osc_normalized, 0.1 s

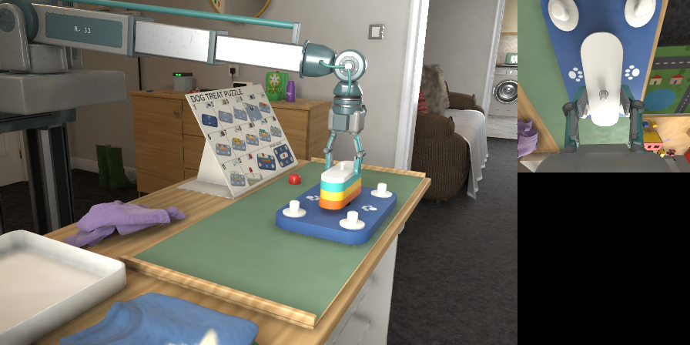R 854 145 124, 0 0 -100, 100 -5 0, 53. Camera 1121 -847 389, -42 87 -27, 90 44 1

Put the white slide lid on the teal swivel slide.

[0.000, 0.000, 0.000, 0.000, 0.000, 0.000, -0.41]
